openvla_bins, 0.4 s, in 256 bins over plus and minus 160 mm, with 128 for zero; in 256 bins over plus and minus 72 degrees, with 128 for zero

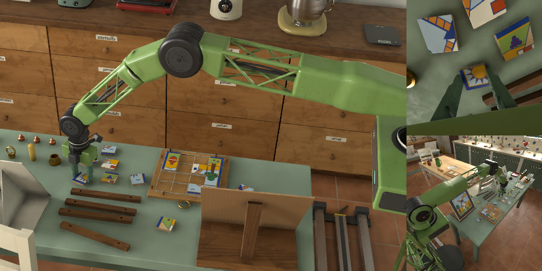R -415 146 1887, -5 81 59, 90 29 -32, 49. Base. Camera 1262, 5 -81 -59

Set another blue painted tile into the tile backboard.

130 110 114 128 128 128 106 128 128 128
